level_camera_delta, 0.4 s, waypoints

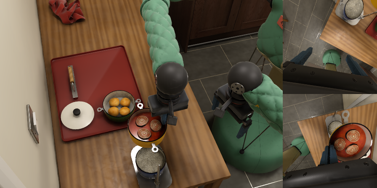R 77 875 539, -1 100 0, -96 -1 -28, 4. L 269 865 532, 0 100 0, -52 0 86, 110. Camera 1153, 0 81 59, 100 0 0

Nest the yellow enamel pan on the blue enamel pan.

R514542478500500501497 L500500500
